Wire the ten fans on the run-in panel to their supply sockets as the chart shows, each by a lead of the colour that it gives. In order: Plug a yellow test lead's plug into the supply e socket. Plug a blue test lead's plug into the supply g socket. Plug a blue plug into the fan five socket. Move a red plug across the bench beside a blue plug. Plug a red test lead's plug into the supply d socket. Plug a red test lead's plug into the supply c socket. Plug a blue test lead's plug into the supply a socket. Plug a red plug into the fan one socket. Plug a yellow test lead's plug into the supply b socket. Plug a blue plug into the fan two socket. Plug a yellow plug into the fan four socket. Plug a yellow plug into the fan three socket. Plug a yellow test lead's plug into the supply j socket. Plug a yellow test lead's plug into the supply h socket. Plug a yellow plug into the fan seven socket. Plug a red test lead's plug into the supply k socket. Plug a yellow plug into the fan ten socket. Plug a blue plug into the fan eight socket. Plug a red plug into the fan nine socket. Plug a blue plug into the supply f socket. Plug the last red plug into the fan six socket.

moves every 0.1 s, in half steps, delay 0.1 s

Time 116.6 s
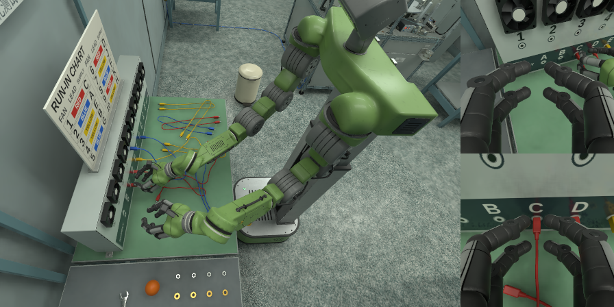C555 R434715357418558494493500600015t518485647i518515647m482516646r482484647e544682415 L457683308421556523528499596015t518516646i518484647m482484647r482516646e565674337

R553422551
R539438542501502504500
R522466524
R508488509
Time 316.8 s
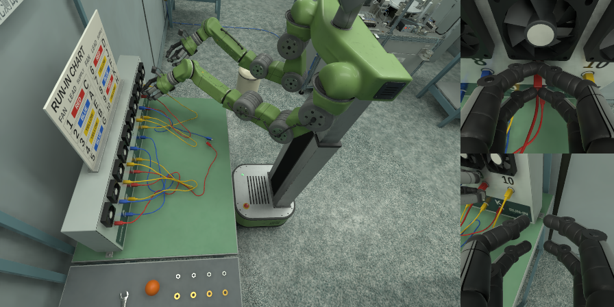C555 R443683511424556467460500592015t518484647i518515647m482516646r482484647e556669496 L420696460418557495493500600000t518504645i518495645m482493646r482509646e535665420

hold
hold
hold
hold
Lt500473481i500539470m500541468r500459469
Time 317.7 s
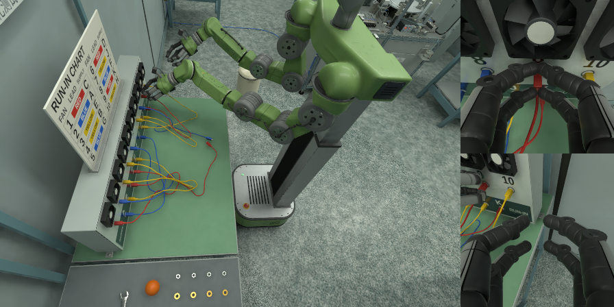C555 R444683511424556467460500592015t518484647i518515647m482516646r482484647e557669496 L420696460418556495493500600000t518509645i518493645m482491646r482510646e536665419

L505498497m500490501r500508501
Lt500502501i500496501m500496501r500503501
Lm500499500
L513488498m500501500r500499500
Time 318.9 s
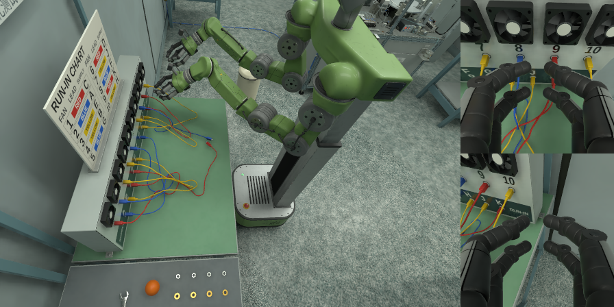C555 R444683510424556467460500592015t518484647i518515647m482516646r482484647e557669496 L439684451416554495494500600014t518515647i518485646m482484647r482516647e551671410

hold
hold
hold
hold
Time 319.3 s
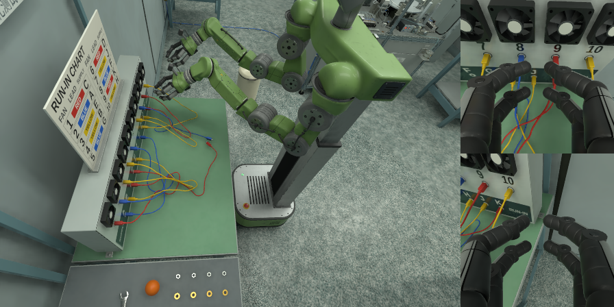C555 R444683511424556467460500592015t518484647i518515647m482516646r482484647e557669496 L439684452416554494493500600014t518515647i518485646m482484647r482516647e551671411

hold
L503500497
hold
hold
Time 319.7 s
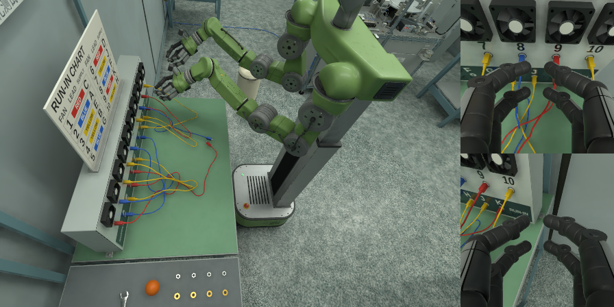C555 R444683511424556467460500592015t518484647i518515647m482516646r482484647e557669496 L439684451416554494493500600014t518515647i518485646m482484647r482516647e551672410

hold
L512506495483512493500t500504500i500496500m500497500r500503500
L523514495467524485500
L531522495452536478500
L537528495443544473500
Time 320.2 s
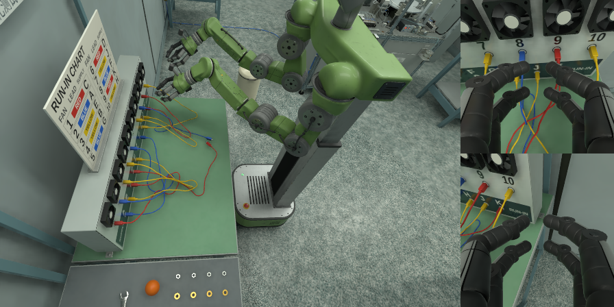C555 R444683511424556467460500592015t518484647i518515647m482516646r482484647e557669496 L442686451419559495505516599021t518519647i518482646m482482647r482518647e552671410

L542532494440550470500
L544534493443554469500
L545534491445558470500
L545536489447560468500
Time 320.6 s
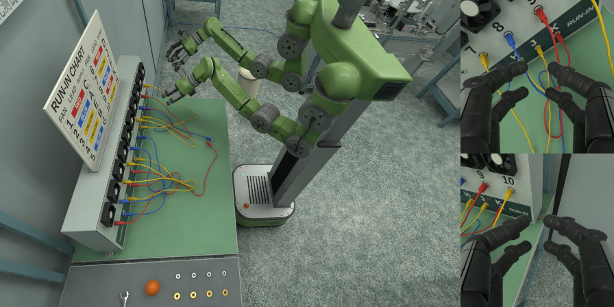C555 R444683511424556467460500592015t518484647i518515647m482516646r482484647e557669496 L451694450431572495546549574022t518519647i518481647m482481647r482519647e554669408

L548536488451562470500
L550534487453564468500
Re497498501 L551536485455566469500e504506493
L552534483459568470500e504510493
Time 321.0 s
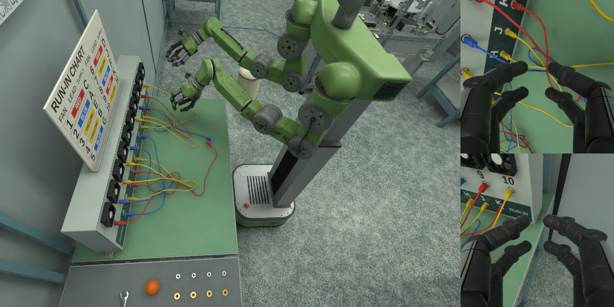C555 R444683511424556467460500592015t518484647i518515647m482516646r482484647e557669496 L461702448446584495581554524022t518519647i518481647m482481647r482519647e556669407

L552534481464570469500
L553534479466572468500
Re498500499 L554534477468574469500e503514490
L552530477472574470500e503516490
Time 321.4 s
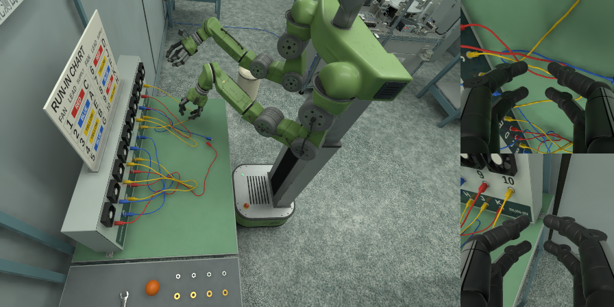C555 R444683511424556467460500592015t518484647i518515647m482516646r482484647e557669496 L472710444463593495588534467022t518519647i518481647m482481647r482519647e558672404

L550528474476576469500e504510489
L550528474481576469500
L549528472483578469500
L547528471487578469500
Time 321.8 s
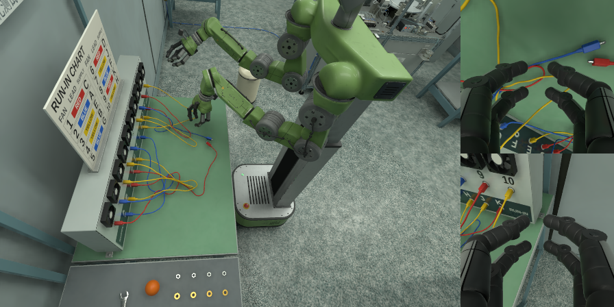C555 R444683511424556467460500592015t518484647i518515647m482516646r482484647e557669496 L482715440478597495565511425022t518519647i518481647m482481647r482519647e559673402

L545526470491578470500
L545528470495580469500
L541526469497580470500
L539524470501574471500
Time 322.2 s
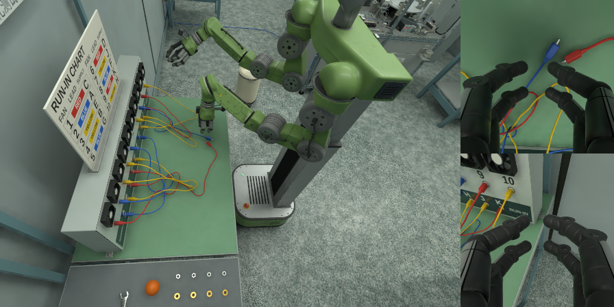C555 R444683511424556467460500592015t518484647i518515647m482516646r482484647e557669496 L493722433499600495505495400022t518519647i518481647m482481647r482519647e560674399

L531520474504562476500
L523516482504546482500
L512508489503526490500
hold
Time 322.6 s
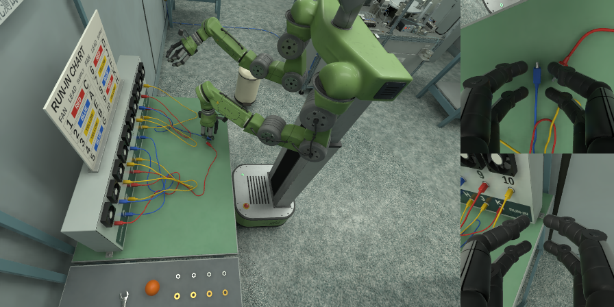C555 R444683511424556467460500592015t518484647i518515647m482516646r482484647e557669496 L499726429512599495465500406022t518519647i518481647m482481647r482519647e560674397

hold
hold
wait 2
L502500501
hold
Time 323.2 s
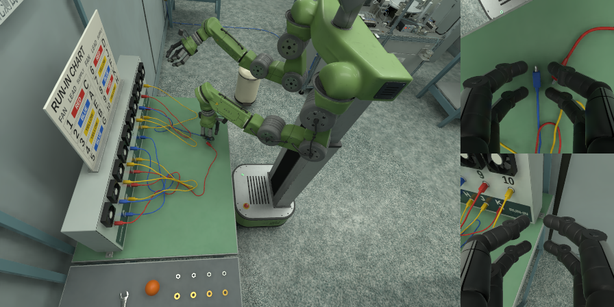C555 R444683511424556467460500592015t518484647i518515647m482516646r482484647e557669496 L499726429513599495463500407022t518519647i518481647m482481647r482519647e560674397

hold
L501498498
hold
L503500499
L505512497500496500500
L508526496500492500500
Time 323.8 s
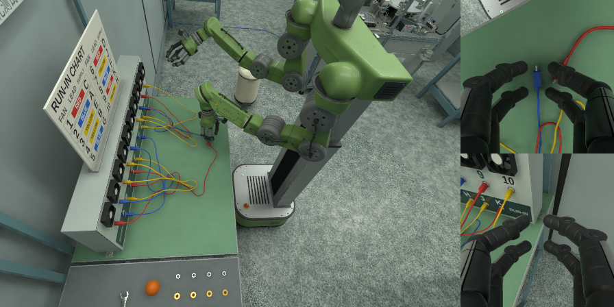C555 R444683511424556467460500592015t518484647i518515647m482516646r482484647e557669496 L499727429513599495464500407022t518519647i518481647m482481647r482519647e560675397

L509532497500490500500
L507530498500490500500
L504518499
hold
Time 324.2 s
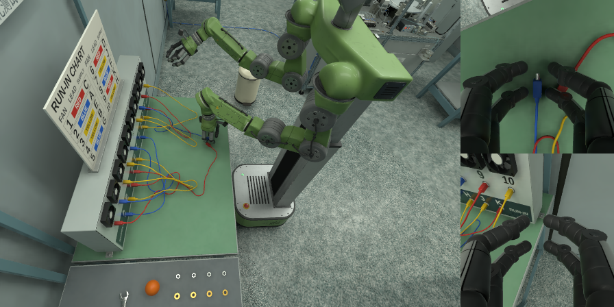C555 R444683511424556467460500592015t518484647i518515647m482516646r482484647e557669496 L500733429513599496470500405022t518519647i518481647m482481646r482518646e561678397

hold
Lt500497500i500503500m500502500r500498500
Lt500494500i500505500m500505500r500495500
hold
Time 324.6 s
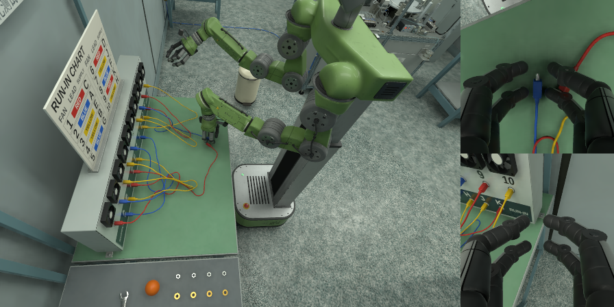C555 R444683511424556467460500592015t518484647i518515647m482516646r482484647e557669496 L500733429513599496470500405018t518517647i518483647m482483646r482517646e561678397

Lt500494500i500505500m500505500r500496500
Li500505500m500505500r500496500
Lt500496498i500505498m500505498r500495498
Lt500489495i500516493m500516493r500484493
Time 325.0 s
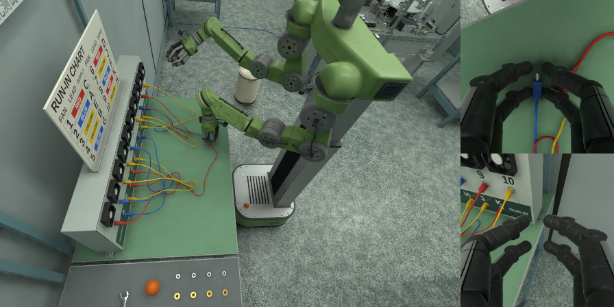C555 R444683511424556467460500592015t518484647i518515647m482516646r482484647e557669496 L500733429513599496470500405006t518510646i518489646m482487646r482513646e561678397

Lt500483491i500523487m500524487r500475487
Li500520489m500524488r500475488
Lt500494497i500509496m500515494r500484494
Lt500502501i500499501m500505499r500495499
Lt500504502i500496502m500503500r500497500
Lt500503501i500496501m500503499r500497499
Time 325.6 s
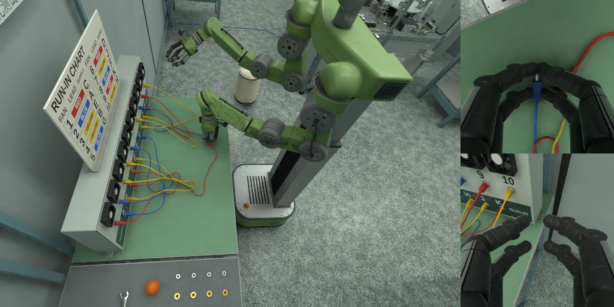C555 R444683511424556467460500592015t518484647i518515647m482516646r482484647e557669496 L500733429513599496470500405000t518507645i518494644m482488646r482512646e561678397

Lt500499499i500501499m500507497r500493497
Lt500493496i500510495m500515493r500486493
Lt500488494i500517492m500521490r500479490
Lt500487494i500518491m500524488r500476488
L503496499500498500500t500494497i500508496m500516493r500485493
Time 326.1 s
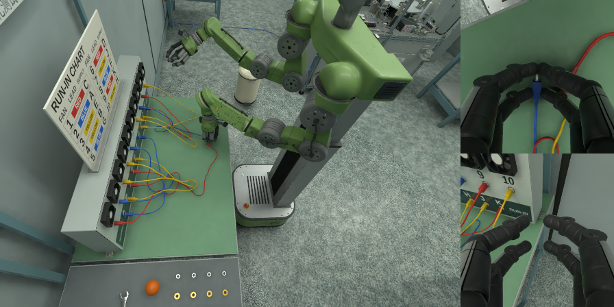C555 R444683511424556467460500592015t518484647i518515647m482516646r482484647e557669496 L500733429513599496470500405000t518506644i518495643m482489645r482511645e561678397

L503472499499492502500t500502501i500498501m500506499r500495499
L503446503499480502500t500504501i500495502m500503499r500498499
L503444511496454505500r500497499e499476504
L500460519496428507500t500499499i500501499m500508497r500493497e498492506
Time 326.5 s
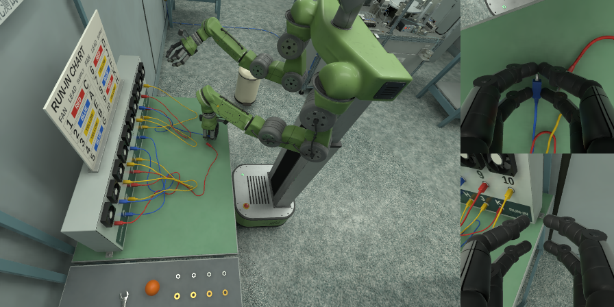C555 R444683511424556467460500592015t518484647i518515647m482516646r482484647e557669496 L500726430512599497481499402001t518509645i518492644m482488646r482512646e561674397

L496472524498414508500t500491496i500513494m500518492r500482492e498496506
Re498496499 L494478525498410508500t500483492i500523487m500528485r500472485e496500507
L491488529499410508500t500482490i500524485m500531481r500468481e495502509
L488494532500410506500t500489494i500515491m500524488r500476488e493504510
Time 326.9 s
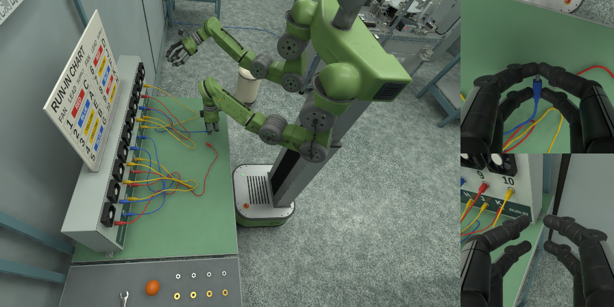C555 R444683511424556467460500592015t518484647i518515647m482516646r482484647e557669496 L499721435507600500541497409000t518506644i518495643m482489646r482511645e561674398

L486498531503410505500t500497498i500506497m500514494r500486494e493500510
L484498531504410506500t500504501i500496502m500504499r500496499e493496508
L485498529504410506500t500505501i500494502m500503499r500498499e493494508
L483498526505410504500t500504501r500497499e493496508
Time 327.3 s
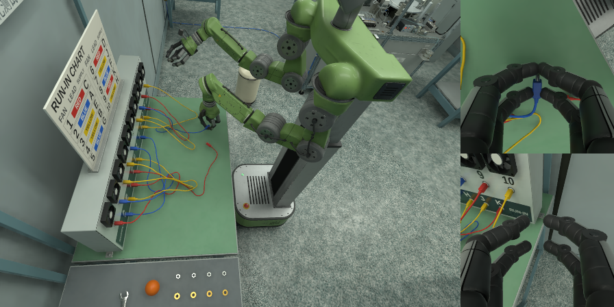C555 R444683511424556467460500592015t518484647i518515647m482516646r482484647e557669496 L495721442502600505589500454000t518508644i518493644m482488646r482512646e559673401

L482498524508412502500t500499500i500502499m500509497r500492497e491502508
L481498521508412502500t500488494i500517491m500522489r500478489e492502506
L481504519510412501500t500478488i500530481m500534479r500466479e494500504
L484512518510418501500t500479487i500529480m500537475r500463475e497500503
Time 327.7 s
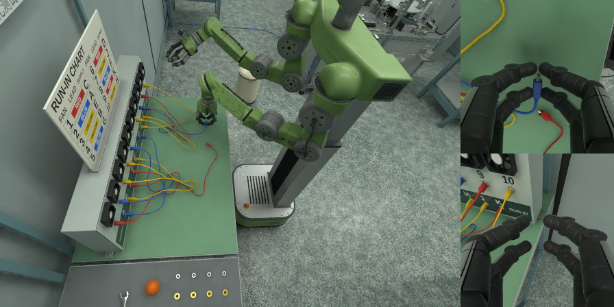C555 R444683511424556467460500592015t518484647i518515647m482516646r482484647e557670496 L491721448496600508599502517000t518506643i518495642m482489646r482511646e557672402

L487532513508438501500t500486492i500520488m500530483r500471483e499512502
Re497502501 L493546508506460500500t500493496i500511495m500521490r500479490e502522501
L499546502504480501500t500500499i500501499m500512495r500489495
L501534498t500506502i500492503m500503499r500498499
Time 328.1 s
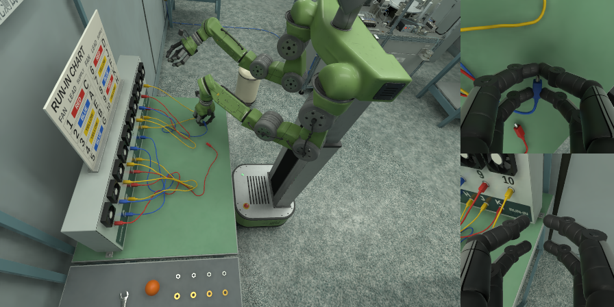C555 R444683511424556467460500592015t518484647i518515647m482516646r482484647e557670496 L488727451493599511585500553000t518506643i518496642m482489646r482511645e557675403

L503524499m500503499
L503514499r500497499
L503506499t500503501i500496501m500501499r500498499
Lt500505501i500494502m500498500r500502500
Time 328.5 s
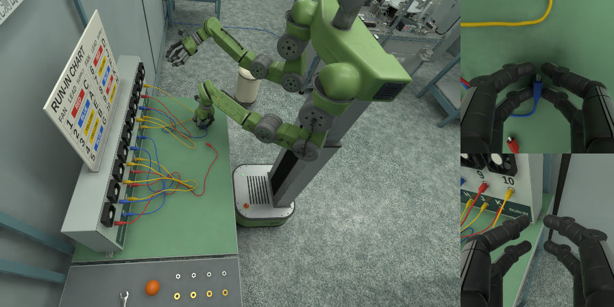C555 R444683511424556467460500592015t518484647i518515647m482516646r482484647e557670496 L488733451492599511583500555007t518512645i518488645m482488646r482513646e558677402

Lt500507502i500493502m500495501r500504501
L503494499t500505501r500504501
L501472496503502499500
L502450494507508498500i500499500
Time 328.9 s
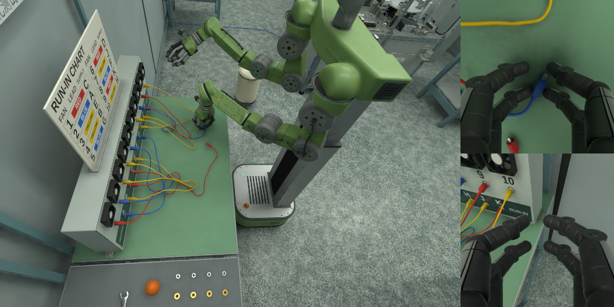C555 R444683511424556467460500592015t518484647i518515647m482516646r482484647e557670496 L488732451492599512583500555020t518518646i518482647m482484647r482516647e558676402

L501454490521526494500m500499500
L501472484537542489500t500499500i500501500
L498484479547550490500
L498488479552552494500
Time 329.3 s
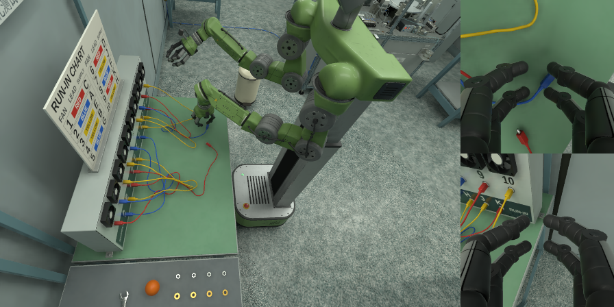C555 R444683511424556467460500592015t518484647i518515647m482516646r482484647e557670496 L488724449502595531593487535020t518518646i518482647m482483647r482517647e556675397

L499494477551548498500
L499498477550544501500
L500500479549538503500
L500504481547534505500
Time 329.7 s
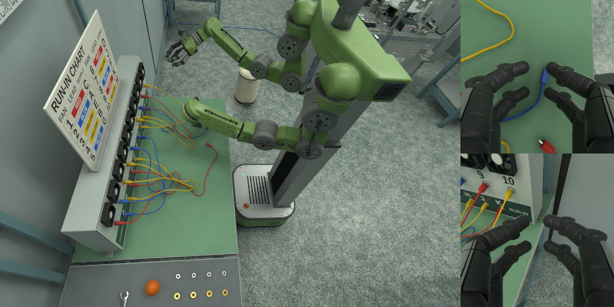C555 R444683511424556467460500592015t518484647i518515647m482516646r482484647e557670496 L488722446518578560598481495019t518517646i518482647m482482647r482517647e551677391

L500506481546530508500
L500508479545526510500
L502508482541522509500
L500506485535516509500
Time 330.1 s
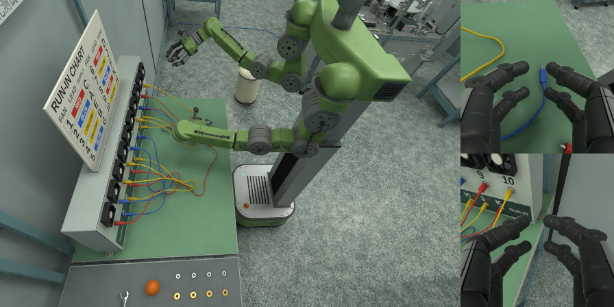C555 R444683511424556467460500592015t518484647i518515647m482516646r482484647e557670496 L488723442529556577595493470019t518517646i518482647m482482647r482517647e546679387

L501504490522510505500
hold
hold
hold
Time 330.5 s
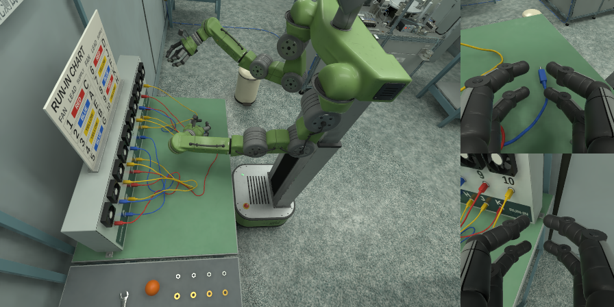C555 R444683510424556467460500592015t518484647i518515647m482516646r482484647e557670496 L488724441533547582593500463019t518517646i518482647m482482647r482517647e543680386

hold
L513504506499490502500t500498500i500502500m500502500r500499500
L523508514499482502500t500496499i500506498m500507498r500494498
L530512518500478500500t500499500i500502500m500502500r500499500
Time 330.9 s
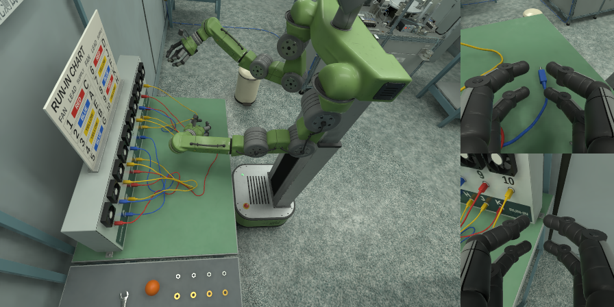C555 R444683511424556467460500592015t518484647i518515647m482516646r482484647e557670496 L489724441530547583594500466018t518517646i518483647m482483647r482517647e546681386

L527516519502480501500t500496499i500507498m500508498r500492498
L517526518502488501500t500501501i500498501m500498501r500502501
L508530515i500498501
L501520509500498500500m500496501
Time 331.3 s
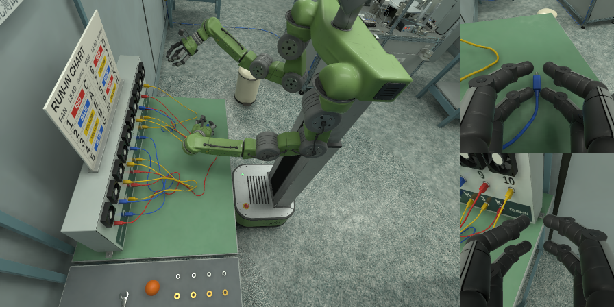C555 R444683511424556467460500592015t518484647i518515647m482516646r482484647e557670496 L493729446519547586598500478011t518514646i518487646m482488646r482513646e557687386

hold
hold
Lt500497500i500503500m500503500r500497500
Lt500495500i500505500m500505500r500495500
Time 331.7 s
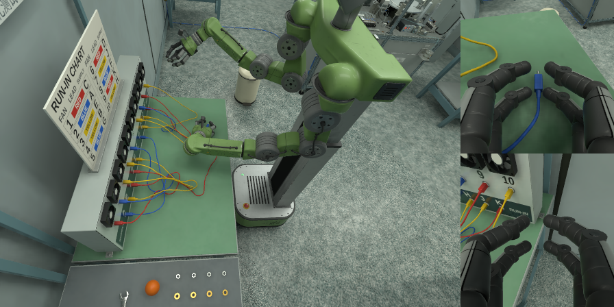C555 R444683510424556467460500592015t518484647i518515647m482516646r482484647e557670496 L493730447518547586598500479015t518516647i518485647m482485647r482515647e557687386

Lt500494500i500505500
Lt500495500i500506500m500506500r500495500
Lt500495500i500506500m500506500r500494500
L503504499t500495500i500506500m500506500r500494500
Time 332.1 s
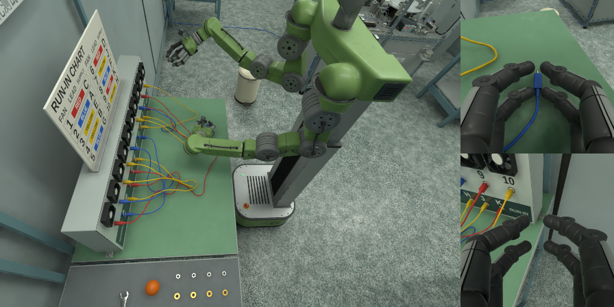C555 R444683510424556467460500592015t518484647i518515647m482516646r482484647e557670496 L493730447518547586598500479004t518509647i518490647m482490647r482512647e557687386

Lt500499499i500502499m500503499r500497499
Lt500492495i500513493m500514492r500485492
Lt500488493i500518489m500520489r500479489
Lt500477487i500532479m500533478r500465478
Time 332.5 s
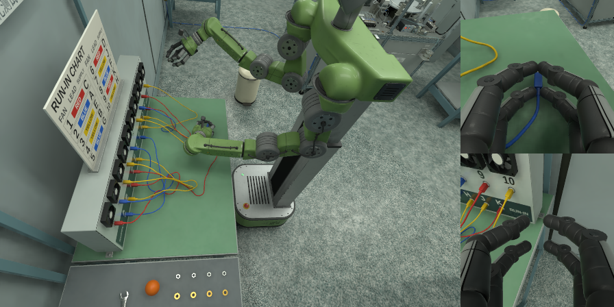C555 R444683510424556467460500592015t518484647i518515647m482516646r482484647e556670496 L493730447518547586598500479000t518507646i518494646m482493647r482511647e557687386

Lt500468478i500543465m500544464r500454464
hold
Li500542465
L503498499
L502476494498498499500
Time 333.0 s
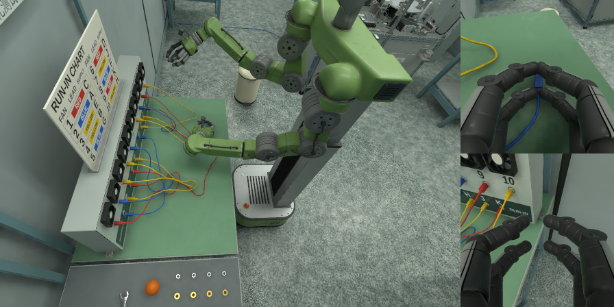C555 R444683511424556467460500592015t518484647i518515647m482516646r482484647e556670496 L493730447518547586598500479000t518504645i518495645m482494646r482510646e557687386

L499450489496494501500e513490498
L494440479485482500500e528490497
L490446474476466496500
L487450469472456495500
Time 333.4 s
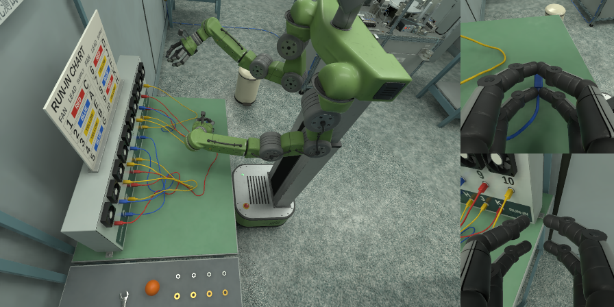C555 R444683511424556467460500592015t518484647i518515647m482516646r482484647e557669496 L491720443507556583600498493000t518504645i518495645m482494646r482510646e564685385

L485452468474452496500
L483456467477448499500
Re498498499 L479460466481446500500m500544463e547504498
L474466462485444500500e538508500
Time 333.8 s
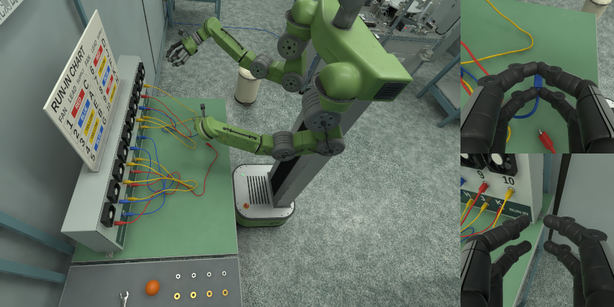C555 R444683511424556467460500592015t518484647i518515647m482516646r482484647e557669496 L486712436480569569595498530000t518504645i518495645m482494646r482509646e575683385

L469472459487444500500e530504499
L462482454492442499500
L456492452494442498500
L453496449496442501500
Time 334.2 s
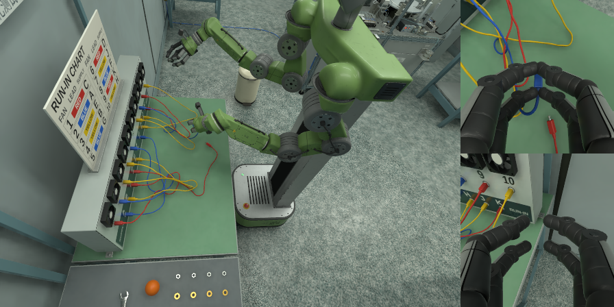C555 R444683510424556467460500592015t518484647i518515647m482516646r482484647e557669496 L479708427458573553578500563000t518504645i518495645m482494646r482509646e579684385

L451496449499442504500
L451498449501442509500
L449500450505442512500
L443506454505446516500
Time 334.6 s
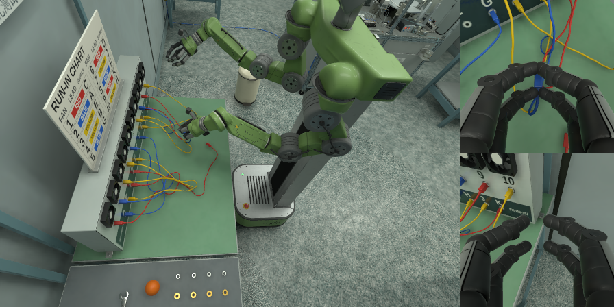C555 R444683511424556467460500592015t518484647i518515647m482516646r482484647e557669496 L467707416437571531545501589000t518504645i518495645m482494646r482509646e580684385

L438514459503450522500
L429522465504454527500
L424528469503458528500
L423532473503464528500
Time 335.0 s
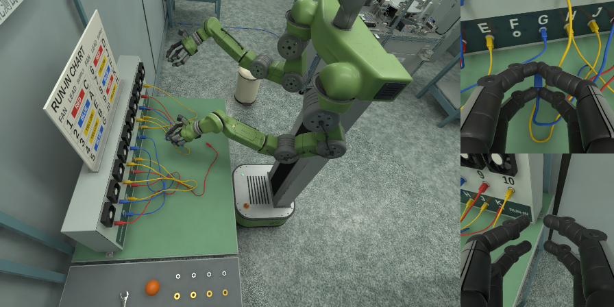C555 R444683510424556467460500592015t518484647i518515647m482516646r482484647e557669496 L453710407420560509512501599000t518504645i518495645m482494646r482509646e577688386

L428534477502470526500
L441540481501482515500
L456540488501494504500
L477526493
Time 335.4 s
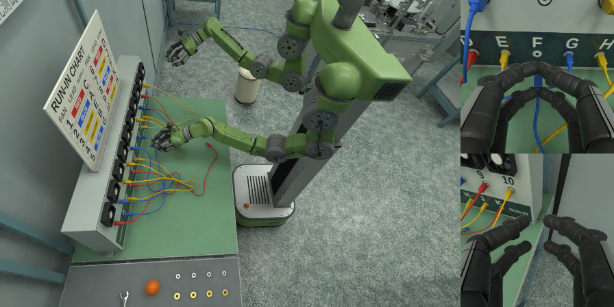C555 R444683511424556467460500592015t518484647i518515647m482516646r482484647e557669496 L438717402412548495494500600000t518504645i518495645m482494646r482509646e569692388

hold
L503504499
hold
hold
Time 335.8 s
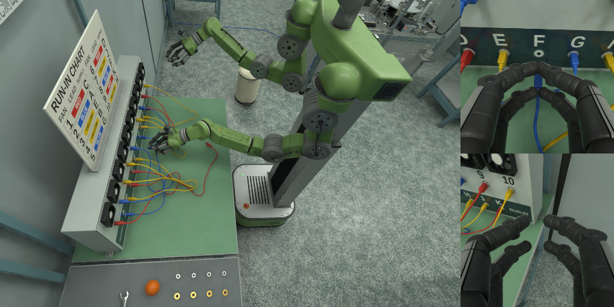C555 R444683511424556467460500592015t518484647i518515647m482516646r482484647e557669496 L436719402413548495494500600000t518504645i518495645m482494646r482509646e566692388

hold
hold
hold
R503498499
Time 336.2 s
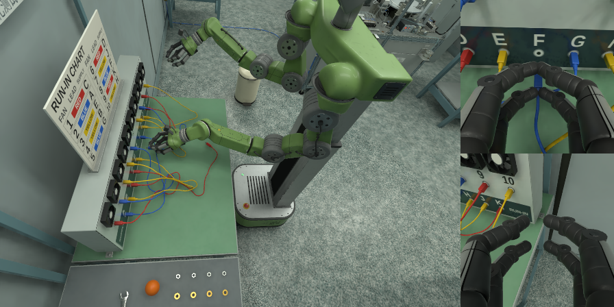C555 R444683511424556467460500592015t518484647i518515647m482516646r482484647e557669496 L436719402413548495494500600000t518504645i518495645m482494646r482509646e566692388

L496498499
L482498498499500496500
L470498497500500494500
L465498497500500494500
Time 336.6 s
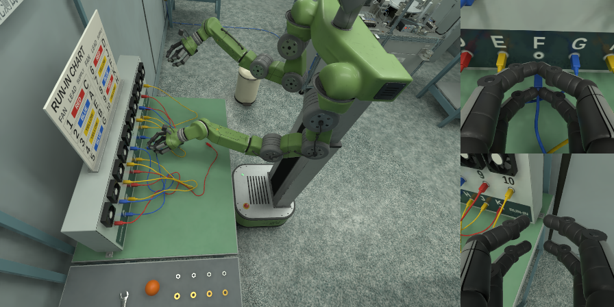C555 R444683511424556467460500592015t518484647i518515647m482516646r482484647e557669496 L432719402414550495494500600000t518504645i518495645m482494646r482509646e562691389

L472500497
L482498498501500498500
L490498499
L492498498
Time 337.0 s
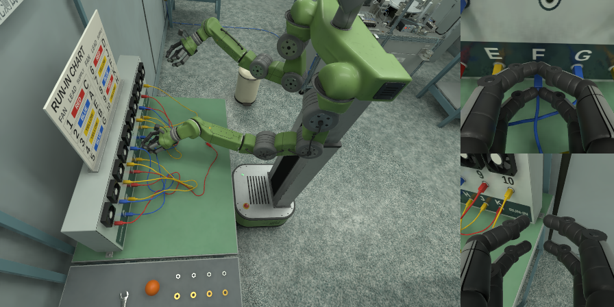C555 R444683511424556467460500592015t518484647i518515647m482516646r482484647e557669496 L427720402415552495494500600000t518504645i518495645m482494646r482509646e556690390

L489498496
L486498498
L480498498
L476498496
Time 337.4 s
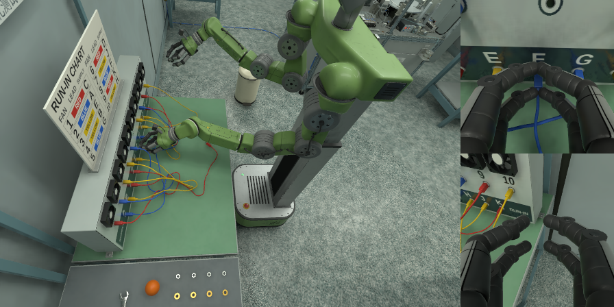C555 R444683511424556467460500592015t518484647i518515647m482516646r482484647e557669496 L425720402415553495494500600000t518504645i518495645m482494646r482509646e554689390

L474498496
L480500498
L486500498m500544464
L496500499
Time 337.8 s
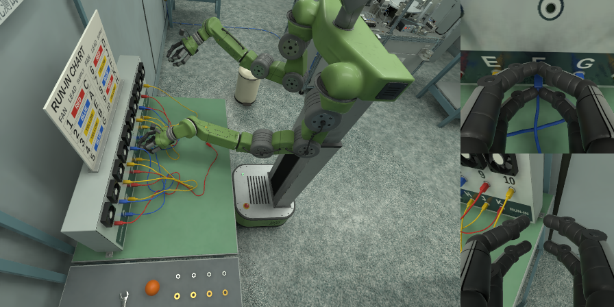C555 R445682511424555467460500592015t518484647i518515647m482516646r482484647e556669496 L424719402416553495494501600000t518504645i518495645m482494646r482509646e552688390

L503500499
L507500498
hold
L506500500m500544463
